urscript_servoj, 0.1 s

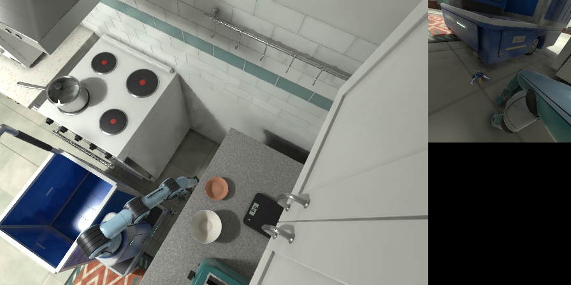R joints -71 108 6 50 8 59 -141, 399 406 19, 21 -33 -92, -84 -55 1, 13, tips 18 34 148, 18 78 150, 8 51 88, -12 48 79, -25 46 71. Camera 725 363 2174, -15 27 -95, 87 49 0
servoj([-1.2407, 1.8864, 0.1057, 0.8737, 0.1419, 1.0251, -2.4666])
rq_move(226)
set_thumb([0.018, 0.034, 0.148])
set_index([0.018, 0.078, 0.150])
set_middle([0.008, 0.051, 0.088])
set_ring([-0.012, 0.048, 0.079])
set_little([-0.025, 0.046, 0.071])

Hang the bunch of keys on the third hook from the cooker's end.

servoj([-1.2433, 1.9097, 0.0790, 0.8179, 0.1075, 1.0573, -2.5352])
rq_move(222)
set_thumb([0.016, 0.031, 0.148])
set_ring([-0.012, 0.049, 0.079])
